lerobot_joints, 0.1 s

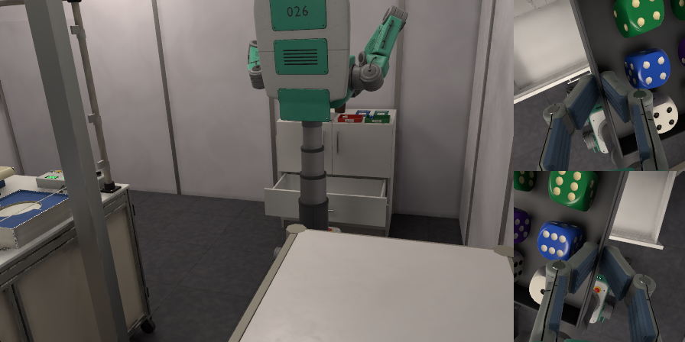R joints 138 11 31 104 -36 -27 42, 540 -99 1120, 23 27 -93, 7 -96 -27, 4. L joints 112 31 69 104 -82 -56 69, 540 101 1119, 24 -28 -93, -6 -96 27, 4. Torso joints 430. Base. Camera -2055 -730 1594, 84 43 -34, 44 -90 -6
{"right_j1.pos": 137.9, "right_j2.pos": 10.5, "right_j3.pos": 31.0, "right_j4.pos": 104.1, "right_j5.pos": -35.7, "right_j6.pos": -26.8, "right_j7.pos": 41.8, "right_grip.pos": 3, "left_j1.pos": 111.8, "left_j2.pos": 31.2, "left_j3.pos": 68.9, "left_j4.pos": 104.2, "left_j5.pos": -82.2, "left_j6.pos": -56.5, "left_j7.pos": 69.3, "left_grip.pos": 3, "t1.pos": 430.4, "forward.pos": 0.0, "left.pos": 0.0, "turn_left.pos": 0.0}

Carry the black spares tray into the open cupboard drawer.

{"right_j1.pos": 138.1, "right_j2.pos": 11.0, "right_j3.pos": 30.9, "right_j4.pos": 104.4, "right_j5.pos": -35.8, "right_j6.pos": -26.7, "right_j7.pos": 41.5, "right_grip.pos": 0, "left_j1.pos": 112.0, "left_j2.pos": 31.0, "left_j3.pos": 68.8, "left_j4.pos": 104.3, "left_j5.pos": -82.4, "left_j6.pos": -56.6, "left_j7.pos": 69.8, "left_grip.pos": 0, "t1.pos": 430.5, "forward.pos": 26.6, "left.pos": 21.1, "turn_left.pos": 3.3}
